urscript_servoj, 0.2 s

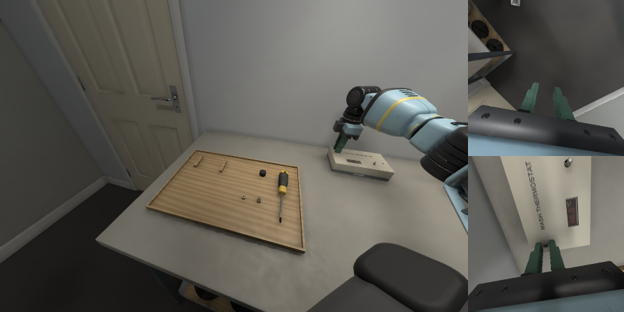R joints 122 66 -84 49 87 -95 -67, 523 -660 63, 1 1 -100, -76 65 0, 14. L joints 138 69 -100 78 94 -98 9, 518 537 106, -1 1 -100, 0 100 1, 30. Torso joints 353. Base. Head -25 36. Camera 212 -37 420, 73 -34 -59, -42 -91 0
servoj([2.1358, 1.1508, -1.4683, 0.8546, 1.5130, -1.6642, -1.1657]) # right
rq_move(222) # right
servoj([2.4107, 1.2081, -1.7458, 1.3688, 1.6436, -1.7052, 0.1563]) # left
rq_move(185) # left
set_torso([0.353])
set_base([0.000, 0.000, 0.0000])
set_head([-0.4367, 0.6283])

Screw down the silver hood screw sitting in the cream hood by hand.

servoj([2.1567, 1.1516, -1.5100, 0.8600, 1.5279, -1.6525, -1.6121]) # right
servoj([2.4097, 1.2076, -1.7463, 1.3683, 1.6437, -1.7044, 0.1562]) # left
set_base([0.000, 0.000, -0.0001])
